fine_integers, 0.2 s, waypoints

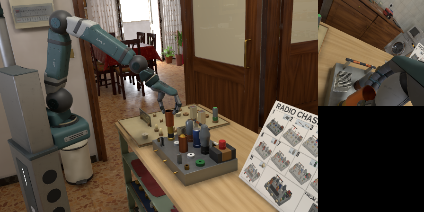R 358 -396 1003, 0 1 -100, 57 -82 0, 28, tips 15 23 124, 21 65 126, 4 67 125. Base. Camera -462 -1239 1422, 64 70 -32, 72 -69 -8
35817,-39595,100251,-29917,-9407,-36,2833,1530,2294,12416,2098,6545,12553,444,6708,12495,0,0,0

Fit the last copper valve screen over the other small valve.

35817,-39595,99851,-29929,-9612,25,1410,1627,3458,12196,2051,5755,12353,395,6368,12408,0,-1,2
